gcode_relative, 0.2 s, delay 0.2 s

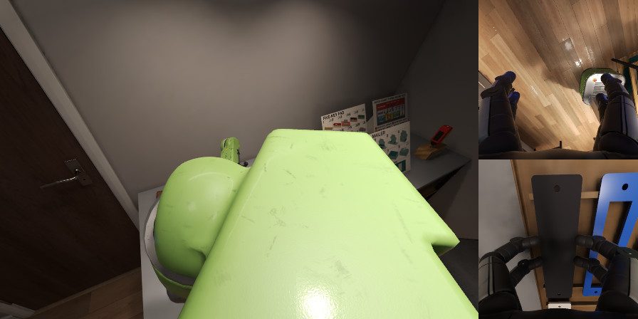R 142 -785 19, 0 0 -100, -34 94 0, 47, tips 18 -32 133, 18 31 133, -18 31 133, -18 -31 134. L 455 545 161, 0 0 -100, 0 -100 0, 126, tips 18 74 147, 18 -74 147, -18 -74 147, -18 74 147. Base. Head -85 40. Camera 40 -87 776, 7 -77 -64, -100 -9 0

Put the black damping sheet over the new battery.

T1 G91 G1 X-0.5 Y46.0 Z8.0 A0.2 B0.1 C0.5 S2.7
T1 M100 (thumb) 0.0 1.0 0.0
T1 M100 (index) 0.0 -1.1 -1.0
T1 M100 (middle) 0.0 -1.0 -1.0
T1 M100 (ring) 0.0 1.1 0.0
